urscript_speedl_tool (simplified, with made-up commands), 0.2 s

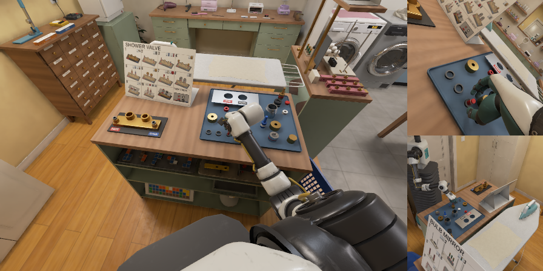R 125 600 523, 0 100 -1, -27 1 96, 28, tips 15 25 124, 23 68 125, 6 68 125, -10 40 66, -22 39 60. Base. Head -25 50. Camera 643, 0 77 63, 100 0 0

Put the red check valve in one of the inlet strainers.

speedl(in_tool([0.000, 0.000, 0.000, 0.00, 0.00, 0.00]), a=5)
rq_move(203)
set_thumb([0.000, 0.011, 0.000])
set_index([0.000, -0.010, 0.000])
set_middle([0.000, -0.012, 0.000])
set_ring([0.000, 0.000, 0.000])
set_little([0.000, 0.000, 0.000])
set_base([0.000, 0.000, 0.00])
set_head([0.00, 0.00])
